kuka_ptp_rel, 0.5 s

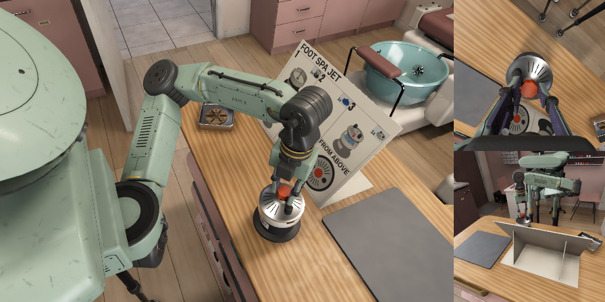R joints -65 107 61 122 -120 -104 79, 571 -6 155, 0 0 -100, -58 81 0, 32. Torso joints 617. Base. Camera 294 -310 752, 25 60 -76, 92 -39 0

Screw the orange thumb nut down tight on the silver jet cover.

PTP_REL {A1 0.28, A2 -0.84, A3 -0.53, A4 0.38, A5 0.48, A6 -0.56, A7 57.23}
GRIP(22.7)
